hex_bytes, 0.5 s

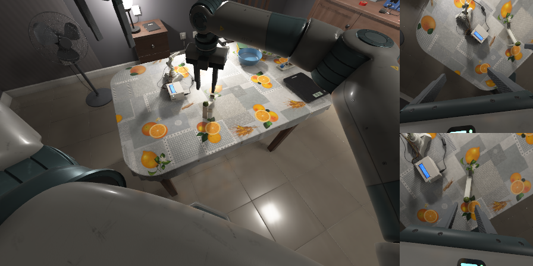R 25 414 493, 3 99 11, 96 0 -29, 52. L -301 265 567, 0 100 0, 93 0 -36, 128. Camera 618, 0 84 55, 100 0 0

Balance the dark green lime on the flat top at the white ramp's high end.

8007FB7FA80080080098B800800800800800800000
